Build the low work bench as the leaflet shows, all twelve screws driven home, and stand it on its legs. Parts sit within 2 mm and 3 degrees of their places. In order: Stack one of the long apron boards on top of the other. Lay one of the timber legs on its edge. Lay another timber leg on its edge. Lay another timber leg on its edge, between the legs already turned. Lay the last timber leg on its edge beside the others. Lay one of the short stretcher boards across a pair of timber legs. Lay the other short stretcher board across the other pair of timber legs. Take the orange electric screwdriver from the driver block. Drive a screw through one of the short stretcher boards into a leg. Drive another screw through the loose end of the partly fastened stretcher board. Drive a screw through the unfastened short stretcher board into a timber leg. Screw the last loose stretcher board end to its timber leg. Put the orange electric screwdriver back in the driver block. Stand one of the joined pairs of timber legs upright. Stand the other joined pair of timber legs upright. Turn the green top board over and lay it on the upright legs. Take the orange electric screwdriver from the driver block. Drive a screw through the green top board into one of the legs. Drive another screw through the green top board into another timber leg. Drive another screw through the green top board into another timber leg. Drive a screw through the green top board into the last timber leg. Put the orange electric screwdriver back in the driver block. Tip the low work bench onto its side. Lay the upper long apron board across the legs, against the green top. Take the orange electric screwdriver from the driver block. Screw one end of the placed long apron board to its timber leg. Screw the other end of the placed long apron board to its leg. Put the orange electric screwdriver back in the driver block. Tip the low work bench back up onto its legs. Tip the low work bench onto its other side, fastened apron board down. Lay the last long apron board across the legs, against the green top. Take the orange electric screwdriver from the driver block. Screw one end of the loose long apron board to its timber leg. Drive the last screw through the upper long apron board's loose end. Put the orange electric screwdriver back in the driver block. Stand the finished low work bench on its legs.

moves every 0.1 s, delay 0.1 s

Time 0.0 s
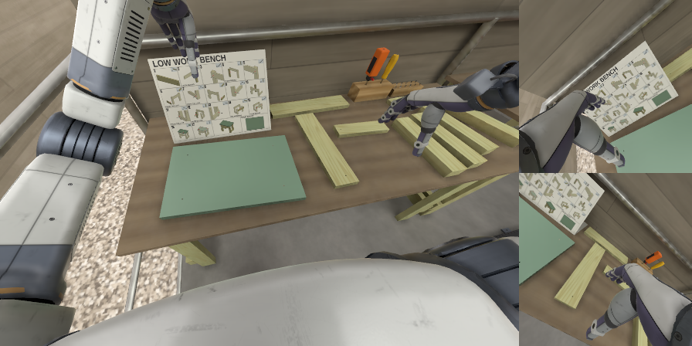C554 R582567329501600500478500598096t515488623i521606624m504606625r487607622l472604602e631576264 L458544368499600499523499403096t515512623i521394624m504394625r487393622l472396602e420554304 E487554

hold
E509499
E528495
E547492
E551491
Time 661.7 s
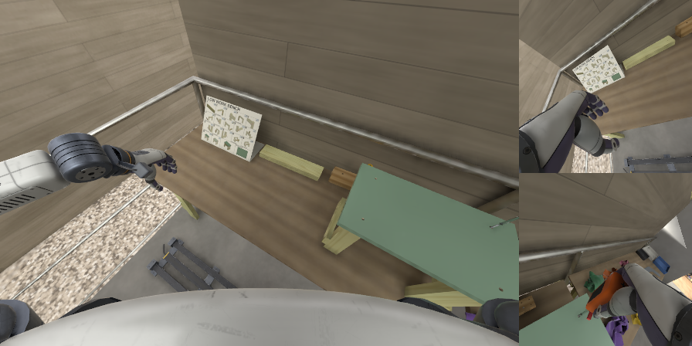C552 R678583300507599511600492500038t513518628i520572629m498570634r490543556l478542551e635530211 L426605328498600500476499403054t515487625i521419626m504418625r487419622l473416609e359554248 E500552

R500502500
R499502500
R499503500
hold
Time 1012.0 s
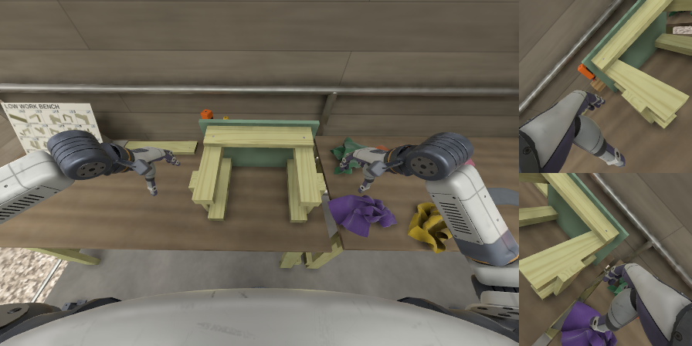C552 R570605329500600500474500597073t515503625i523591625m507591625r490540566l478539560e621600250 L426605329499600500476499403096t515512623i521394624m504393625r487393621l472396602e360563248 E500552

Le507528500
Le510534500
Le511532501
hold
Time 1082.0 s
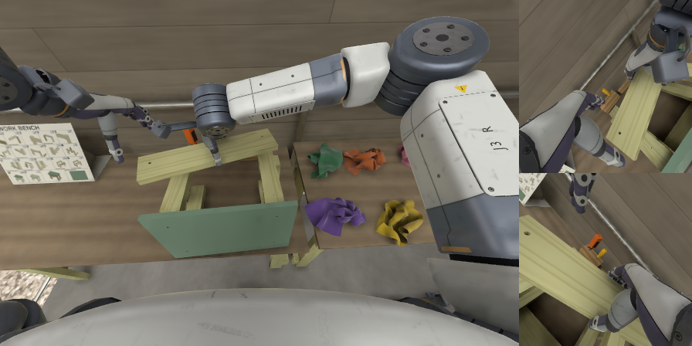C552 R464590341500600500463500593083t515501625i521599626m504598625r487598622l473595607e556524316 L426567328498600500475500403096t515513623i521394624m504394626r488393621l472395602e362562261 E500552

hold
hold
hold
hold
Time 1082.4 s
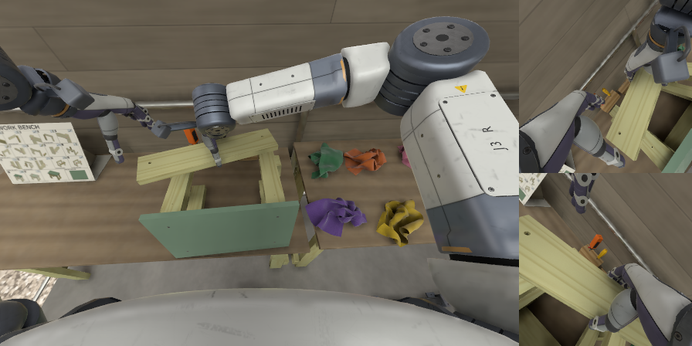C552 R465590341501600500463500593083t516501625i521599626m504598625r487598622l473595607e557524316 L426567328499600500475500403096t515513623i521394624m504394626r488393621l472395602e364562261 E500552

R502502496499502500500
R503506492498504499500
R505514486496508499500
R507520480495511498500
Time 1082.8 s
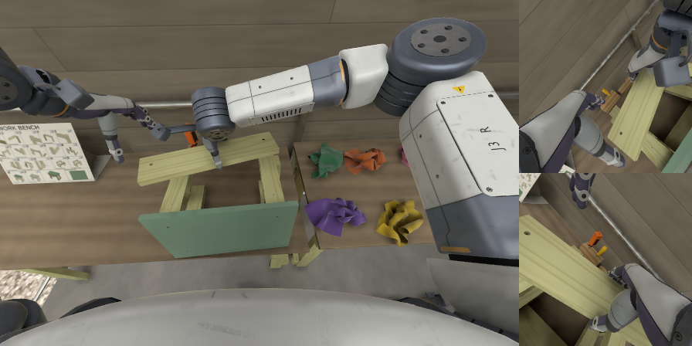C552 R466592339501600498467502594083t515501625i521599626m504598625r487598622l473595607e556525316 L426567328498600500475500403096t515513623i521394624m504394626r488393621l472395602e363562261 E500552

R509526476494513498500
R509529477495512498500
R507531481496510498500e491513503
R505531486497506499500e493514503
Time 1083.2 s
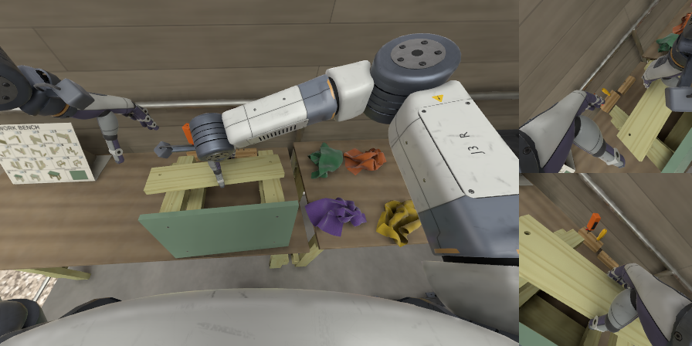C552 R469603330503600491484510598083t516501625i521599626m504598625r487598622l473595607e554529318 L426567328498600500475500403096t515513623i521394624m504394626r488393621l472395602e363562261 E500552

R502527492498503500500e493513502
R501522496499501500500
R501514498
R502509498
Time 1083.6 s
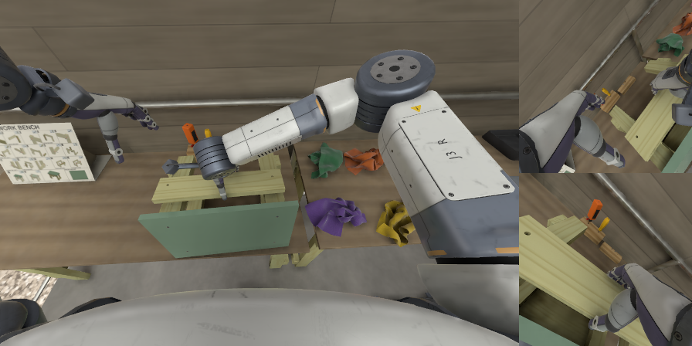C552 R470613327503599488488512599083t516501625i521599626m504598625r487598622l473595607e551534318 L426567328498600500475500403096t515513623i521394624m504394626r488393621l472395602e363562261 E500552

hold
R500500499
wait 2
R500499500
hold
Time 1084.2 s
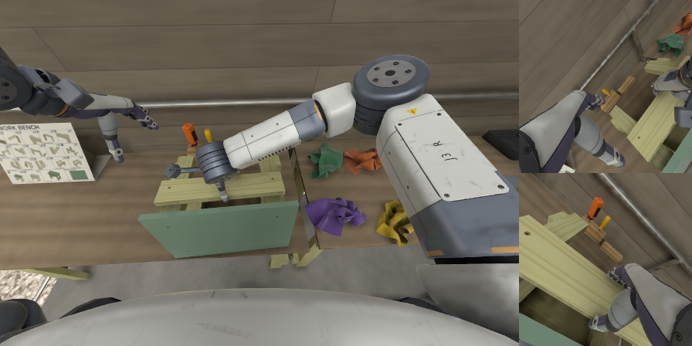C552 R470616327503599488488512599083t516501625i521599626m504598625r487598622l473595607e551536319 L426567328498600500475500403096t515513623i521394624m504394626r488393621l472395602e363562261 E500552

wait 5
R500502499
R500505499
R500507499
R501508500
R501508500t501553490i499470502m501481500r501489501
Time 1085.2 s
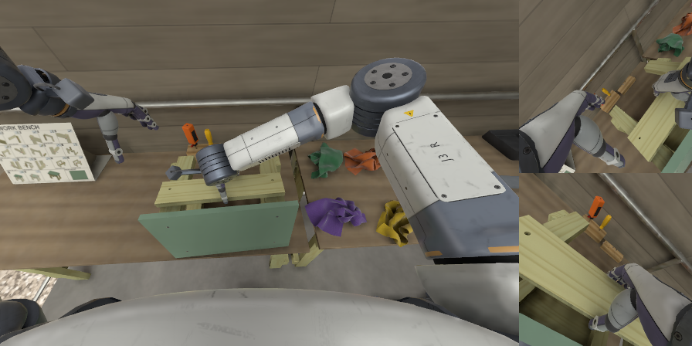C552 R470618326503599488488512599083t516501625i521599626m504598625r487598622l473595607e550537319 L426567328498600500475500403096t515513623i521394624m504394626r488393621l472395602e363562261 E500552

R500506500
hold
hold
R500499500
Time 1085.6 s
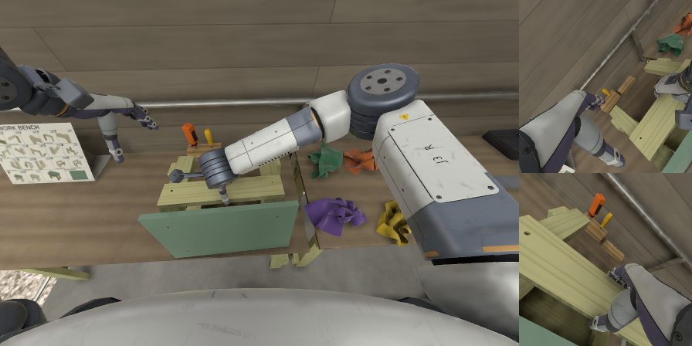C552 R470620326503599488488512599083t516501625i521599626m504598626r488598622l473595607e550539319 L426567328498600500475500403096t515513623i521394624m504394626r488393621l472395602e363562261 E500552

hold
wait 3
R500501500
R500502500500501500500
R500503500
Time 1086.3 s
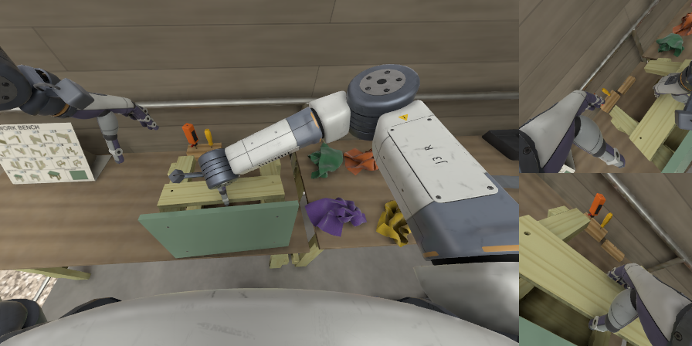C552 R470621327503599488488512599083t516501624i521599626m504598626r488598622l473595607e550539319 L426567328498600500475500403096t515513623i521394624m504394626r488393621l472395602e363562261 E500552

R500502499
R500502499
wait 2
R500503499t500528499i500485502m500490500r501495501
Rt500501500i500499500m500499500r500500501
Rt500498500i500502500m500502500r500502500l500502499
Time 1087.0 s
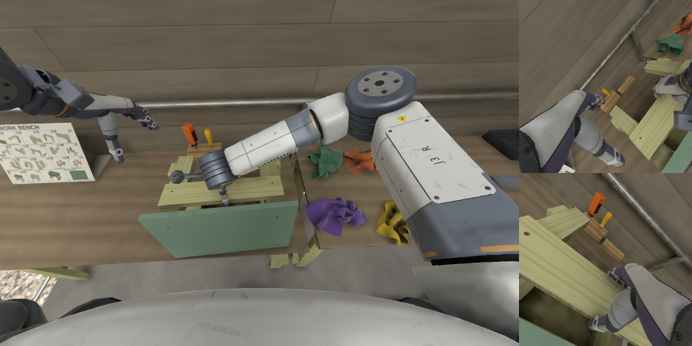C552 R470621327503599488489512599083t515500624i521599626m504598626r488598622l473595607e550540319 L426567328498600500475500403096t515513623i521394624m504394626r488393621l472395602e363562261 E500552

Rt500497500i500504499m500504500r500504500l500504498
Rt500489498i500503499m500507500r500508499l500508496
Rt500488498i500502500
Rt500492499r500504500l499507497
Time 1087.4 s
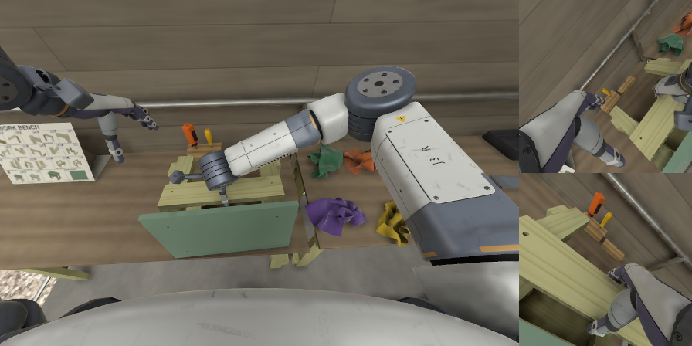C552 R470622327503599489489512599096t515491623i521604625m504604626r488605622l473600605e550540319 L426567328498600500475500403096t515513623i521394624m504394626r488393621l472395602e363562261 E500552

Rt500499500i500503499
Ri500501500
hold
hold
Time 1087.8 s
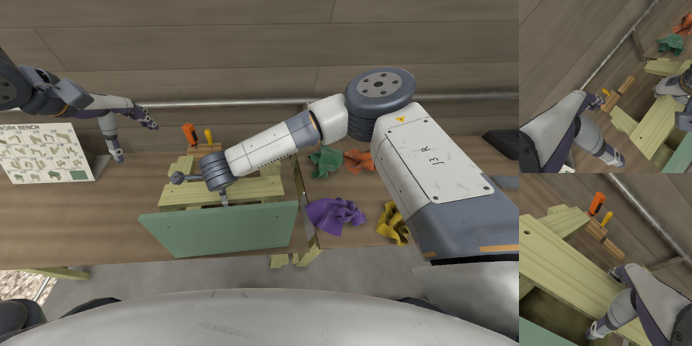C552 R470622326503599488489512599096t515487623i521607624m504606625r488607622l472603603e550540319 L426567328498600500475500403096t515513623i521394624m504394626r488393621l472395602e363562261 E500552

hold
hold
hold
hold
hold
hold
Ri501499501
hold
hold
hold
Ri499501500
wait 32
R500499501499500500500
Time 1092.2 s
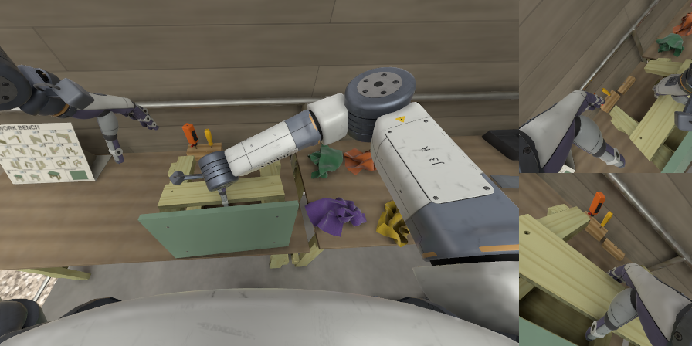C552 R470622326503599488489512599096t515487623i521606624m504606625r488607622l472603603e550540319 L426567328498600500475500403096t515513623i521394624m504394626r488393621l472395602e363562261 E500552

R499496502497500500500
R497492503494500499500
R495489504491500499500e499494499
R494489504488500499500
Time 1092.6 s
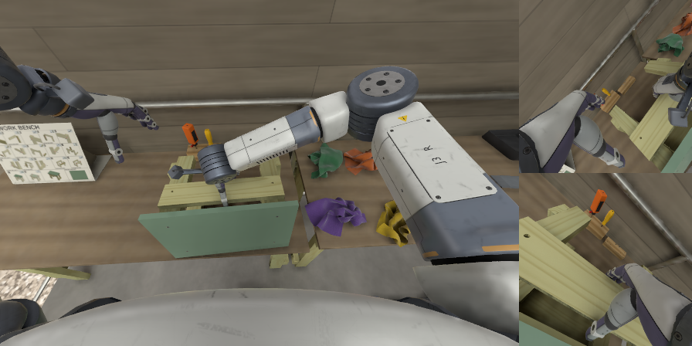C552 R470621327504599484489516598096t515487623i521606624m504606625r488607622l472603603e550540319 L426567328498600500475500403096t515513623i521394624m504394626r488393621l472395602e363562261 E500552

R493490504486501499500
R493491504483501499500
R493493504480501499500
R494495501483501499500
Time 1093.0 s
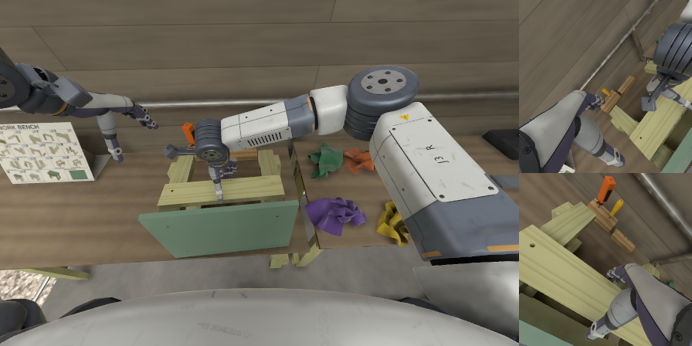C552 R467615328505592462490538592096t515487623i521606624m504606625r488607622l472603603e550539319 L426566328498600500475500403096t515513623i521394624m504394626r488393621l472395602e363562262 E500552

R497497495489501499500
R499498488495500500500
R501498484
R502499483
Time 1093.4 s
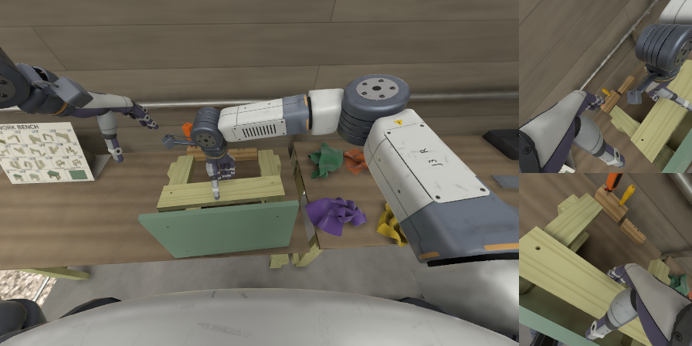C552 R466614325505586450491551586096t515487623i521607624m504608625r488607622l472603603e549543319 L426566328498600500475500403096t515513623i521394624m504394626r488393621l472395602e363562262 E500552

R502499484
R501499487e500495500
R501499490m501498500
R501499493
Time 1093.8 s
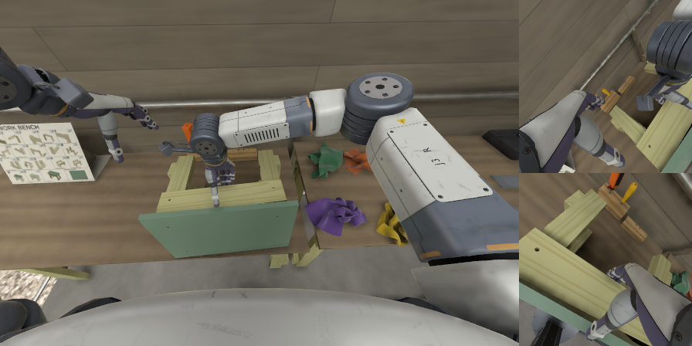C552 R466614319505586450491550586096t515487623i521607624m504608625r488607622l472603603e549543319 L426567328498600500475500403096t515513623i521394624m504394626r488393621l472395602e363563261 E500552

R501499495m501497500
Ri501498500
Ri501498501m500497501
hold
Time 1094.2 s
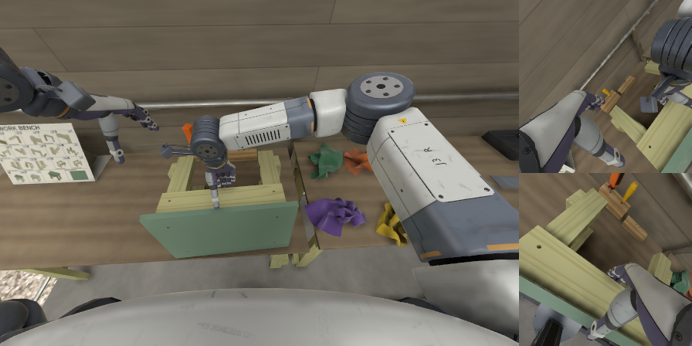C552 R467614318505586450491550586096t515487623i521607624m505607625r488607622l472603603e550542319 L426567328498600500475500403096t515513623i521394624m504394626r488393621l472395602e363562261 E500552

hold
Ri500497501
hold
hold
R500499501m499496501
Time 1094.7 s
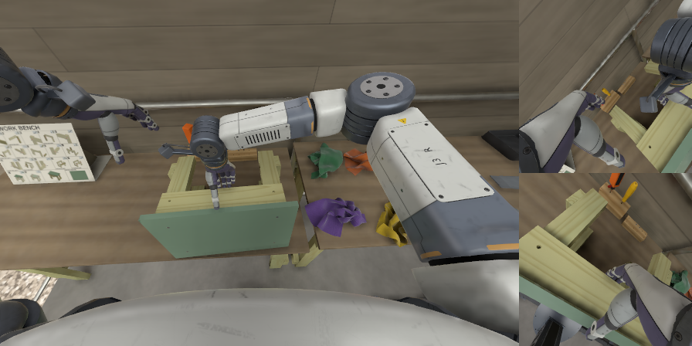C552 R467614318505586450491550586096t515487623i522606624m504607625r488607622l472603603e550542319 L426567328498600500475500403096t515513623i521394624m504394626r488393621l472395602e363562261 E500552

R499497503i499497501
R499489504
R498479505m500498500
R499468506i500500499
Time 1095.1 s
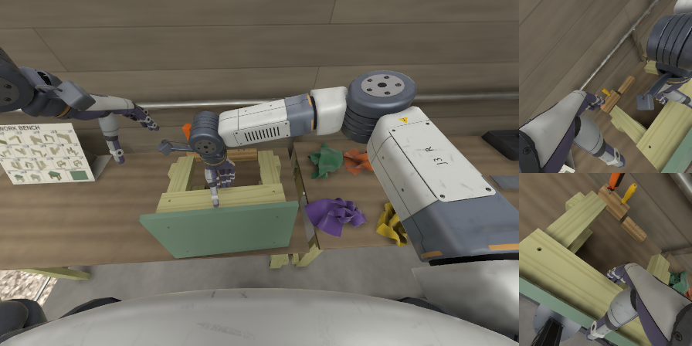C552 R466611319505586450491551586096t515487623i521604625m504604626r488607622l472603603e550541319 L426567328498600500475500403096t515513623i521394624m504394626r488393621l472395602e363562261 E500552

R499462506i500502499m500502499
R500465505m500503499
R500474503e500484497
R501486502
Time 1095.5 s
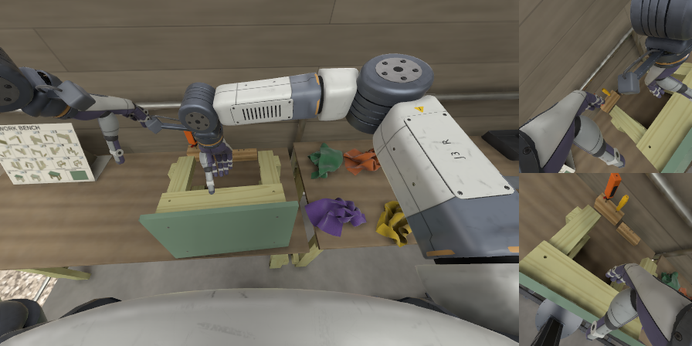C552 R466598321505586450491550586096t515487623i521605624m504606625r488607622l472603603e550535319 L426567328498600500475500403096t515513623i521394624m504394626r488393621l472395602e363562261 E500552

hold
hold
hold
hold
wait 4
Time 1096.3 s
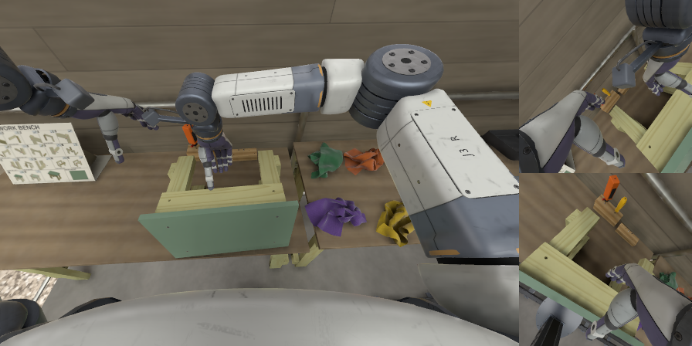C552 R466595322505586450491551586096t515487623i521606624m504606625r488607622l472603603e551532318 L426567328498600500475500403096t515513623i521394624m504394626r488393621l472395602e363562261 E500552

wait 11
B500502502
B499509510
B499519522
R496500499500500499500 B499530536
B499540548
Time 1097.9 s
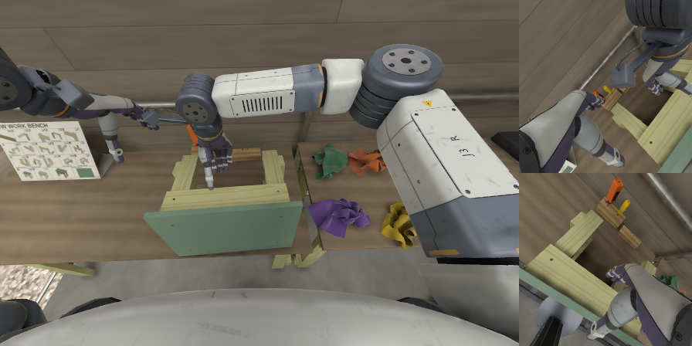C552 R466595322505586450490551586096t515487623i521606624m504606625r488607622l472603603e548532318 L426566328498600500475499403096t515513623i521394624m504394626r488393621l472395602e361562261 E500552

B500550558
R496500499 B503558566
B506563572
B509565575
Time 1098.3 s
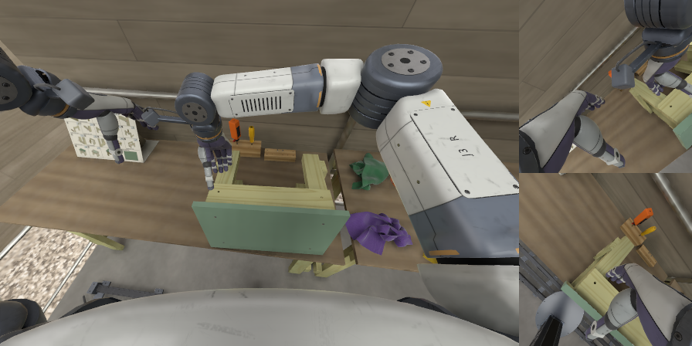C552 R466595322506586450491551586096t515487623i521606624m504606625r488607622l472603603e550532318 L426567328498600500475500403096t515513623i521394624m504394626r488393621l472395602e363562261 E500552

B513566577
B517562574
B519559571
B520552564
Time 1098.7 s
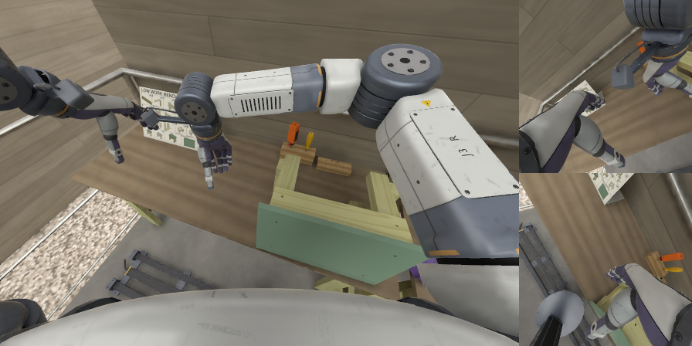C552 R466595322506586450491551586096t515487623i521606624m504606625r488607622l472603603e551532318 L426567328499600500475500403096t515513623i521394624m504394626r488393621l472395602e364562261 E500552

B519543555
B517534545
B514524534
B509514521
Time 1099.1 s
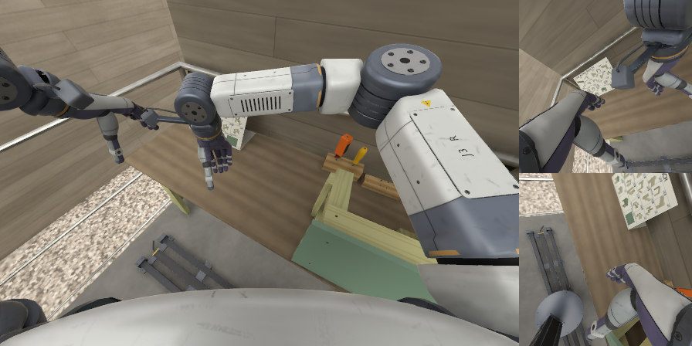C552 R467595322506586449491551586096t515487623i521606624m504606625r488607622l472603603e551532318 L426567328499600500475500403096t515513623i521394624m504394626r488393621l472395602e364562261 E500552

hold
hold
hold
hold
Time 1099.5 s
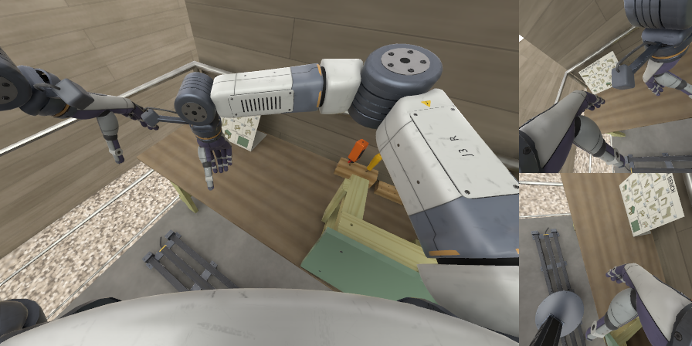C552 R466595322506586449491551586096t515487623i521606624m504606625r488607622l472603603e551532318 L426567328499600500475500403096t515513623i521394624m504394626r488393621l472395602e364562261 E500552

hold
hold
hold
hold
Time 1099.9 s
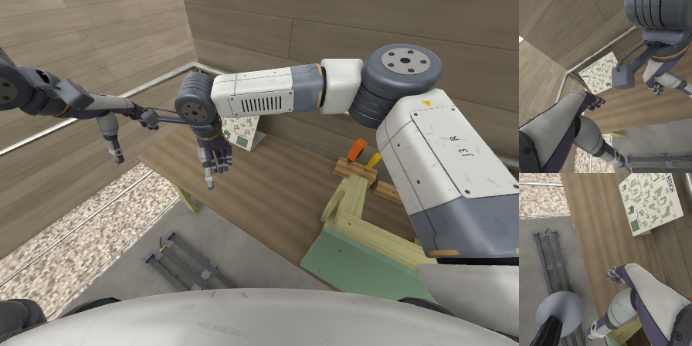C552 R466595322506586450491551586096t515487623i521606624m504606625r488607622l472603603e550532318 L426567328498600500475500403096t515513623i521394624m504394626r488393621l472395602e363562261 E500552

hold
hold
hold
hold
